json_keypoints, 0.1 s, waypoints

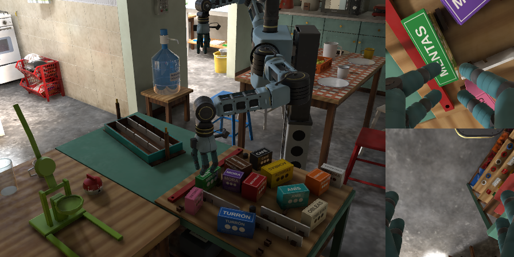R 385 -260 305, 0 0 -100, 0 100 0, 112, tips 19 -66 131, 19 66 131, -19 66 131, -19 -66 131. L 263 606 111, 0 0 -100, -55 83 0, 19, tips 18 18 131, 19 -17 130, -19 -17 130, -19 17 130. Base. Camera 122 1623 779, 16 -88 -45, -99 -16 -2
{"right": {"points": [385.0, -259.7, 424.8, 384.8, -325.6, 304.8, 384.8, -193.9, 304.8], "thumb": [18.6, -65.9, 131.2], "index": [18.6, 65.7, 131.2], "middle": [-18.6, 65.7, 131.2], "ring": [-18.6, -65.7, 131.2]}, "left": {"points": [262.7, 606.3, 230.7, 252.4, 622.2, 110.6, 274.1, 589.8, 110.8], "thumb": [18.2, 18.1, 130.6], "index": [18.6, -17.1, 130.5], "middle": [-18.6, -17.5, 130.2], "ring": [-18.6, 17.3, 130.2]}, "base": [0.0, 0.0, 0.000]}

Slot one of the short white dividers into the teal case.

{"right": {"points": [384.7, -260.1, 424.8, 384.6, -325.8, 304.8, 384.5, -194.1, 304.9]}, "left": {"points": [258.3, 612.0, 229.9, 254.3, 627.4, 109.8, 262.7, 595.4, 110.0], "thumb": [18.2, 15.1, 129.6], "index": [18.6, -11.1, 129.5], "middle": [-18.6, -12.5, 129.2], "ring": [-18.6, 12.3, 129.2]}, "base": [0.4, -0.4, -0.001]}
